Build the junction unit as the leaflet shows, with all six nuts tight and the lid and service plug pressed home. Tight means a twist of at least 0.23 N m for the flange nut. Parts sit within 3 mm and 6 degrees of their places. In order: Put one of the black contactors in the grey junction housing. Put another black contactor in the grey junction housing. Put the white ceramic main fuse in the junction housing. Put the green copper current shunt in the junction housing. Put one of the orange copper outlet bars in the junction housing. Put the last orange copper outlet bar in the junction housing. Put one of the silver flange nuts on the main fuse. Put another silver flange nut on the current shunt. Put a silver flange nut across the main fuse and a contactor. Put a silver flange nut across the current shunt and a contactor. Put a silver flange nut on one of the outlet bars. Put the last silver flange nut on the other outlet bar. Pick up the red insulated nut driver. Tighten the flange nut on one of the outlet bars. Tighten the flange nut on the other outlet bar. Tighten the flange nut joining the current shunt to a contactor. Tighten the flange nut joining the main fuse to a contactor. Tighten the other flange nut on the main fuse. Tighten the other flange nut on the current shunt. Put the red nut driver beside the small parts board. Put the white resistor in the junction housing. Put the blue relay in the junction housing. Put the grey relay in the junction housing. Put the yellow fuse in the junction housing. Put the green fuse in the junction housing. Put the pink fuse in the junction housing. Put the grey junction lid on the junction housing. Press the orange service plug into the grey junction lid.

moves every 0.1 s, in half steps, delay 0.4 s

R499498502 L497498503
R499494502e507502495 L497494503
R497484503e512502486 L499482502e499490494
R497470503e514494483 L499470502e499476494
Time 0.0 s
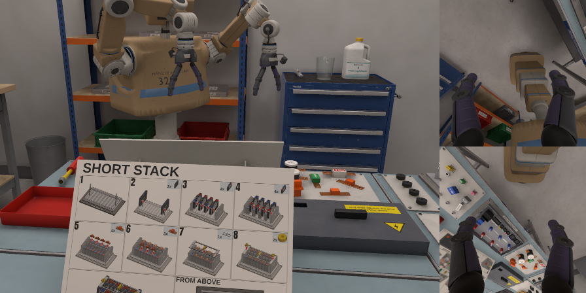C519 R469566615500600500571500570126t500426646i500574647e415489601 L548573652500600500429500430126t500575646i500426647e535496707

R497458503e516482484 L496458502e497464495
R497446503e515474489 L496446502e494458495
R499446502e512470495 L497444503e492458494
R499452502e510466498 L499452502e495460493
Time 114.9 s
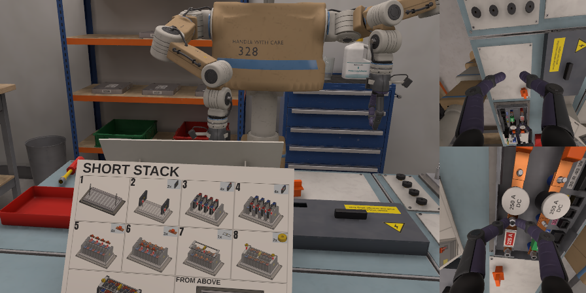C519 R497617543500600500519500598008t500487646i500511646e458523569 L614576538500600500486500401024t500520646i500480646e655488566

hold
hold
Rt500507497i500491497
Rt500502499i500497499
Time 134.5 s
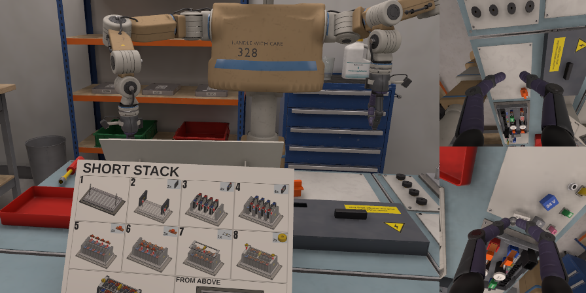C519 R436610551500600500468500595008t500488646i500512646e417514593 L613576538500600500486500401024t500520646i500480646e655489566

R613498490500488500500
R596500491500490500500
R565512494500494497500
R531522500500496497500
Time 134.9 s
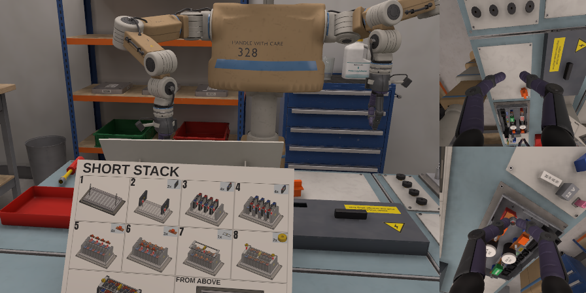C519 R463610547500600500459500591008t500488646i500512646e430516581 L613576538500600500486500401024t500520646i500480646e655489567

R509516502
hold
hold
hold
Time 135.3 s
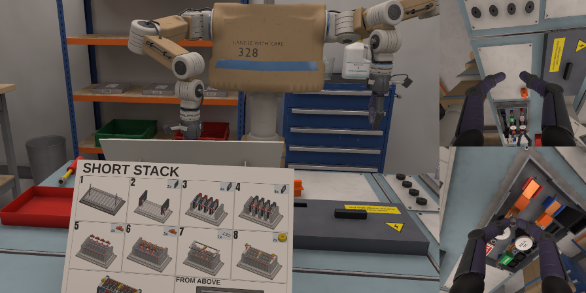C519 R478613545500600500454500589008t500488646i500512646e440519575 L614576538500600500486500401024t500520646i500480646e655489567

hold
hold
R496498502
R495500503
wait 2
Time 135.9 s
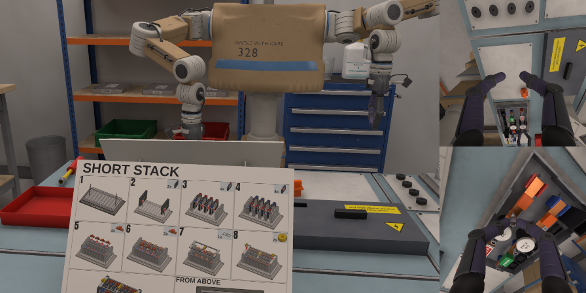C519 R478614545501600500454500589008t500488646i500512646e441519575 L614576538500600500486500401024t500520646i500480646e655489567

hold
hold
hold
hold
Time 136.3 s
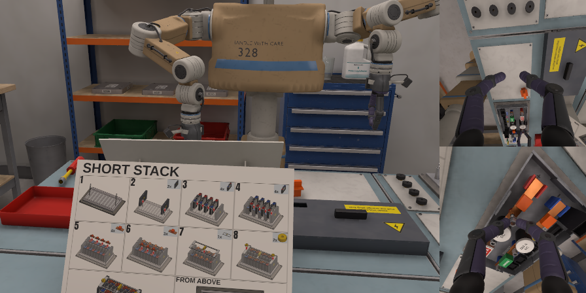C519 R477614545501600500454500589008t500488646i500512646e440519575 L613576538500600500486500401024t500520646i500480646e655489567

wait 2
R499498502499500502500
R499500502
R499502502
R499506502
R499506502
R499506502
R500504503
R500502503
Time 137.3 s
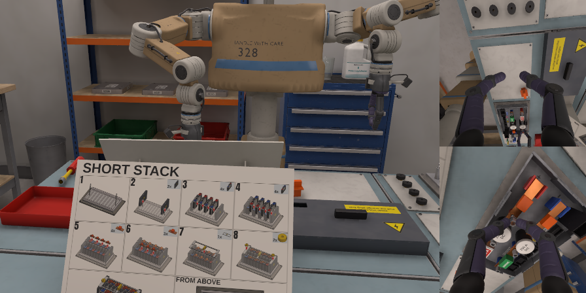C519 R477615545500600500454500589008t500488646i500512646e441520575 L614576538500600500486500401024t500520646i500480646e655489567

hold
R497498503
hold
hold
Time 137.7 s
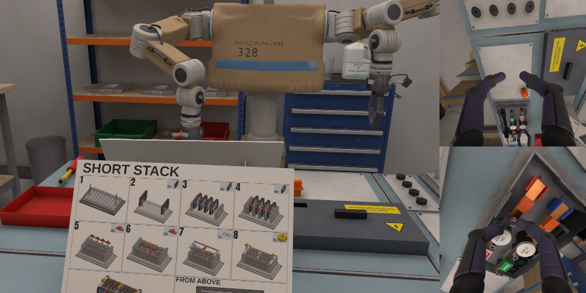C519 R477617545500600500454500589008t500488646i500512646e441521575 L613576538500600500486500401024t500520646i500480646e655489567

R500498503500540500500
R500498503500578500500
R499498504500598500500
R497498503500608500500e502514501
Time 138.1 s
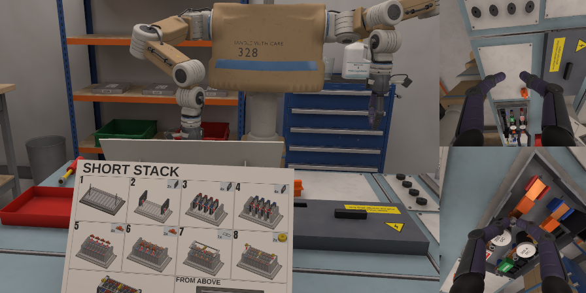C519 R477617545500600500454500589008t500488646i500512646e441521575 L614576538500600500486500401024t500520646i500480646e655489567

R497498503500608500500e504504498
R499498502500598500500
R500496503500562500500e504500498
R499498502
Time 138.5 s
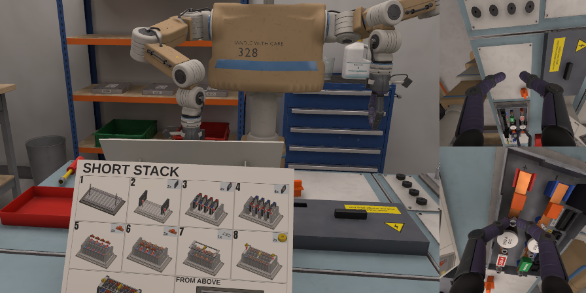C519 R477617545500600500510500600008t500488646i500512646e441524576 L614576538500600500486500401024t500520646i500480646e655489567

hold
hold
R500498503500500500500t500506497i500491497
Rt500502499i500497499
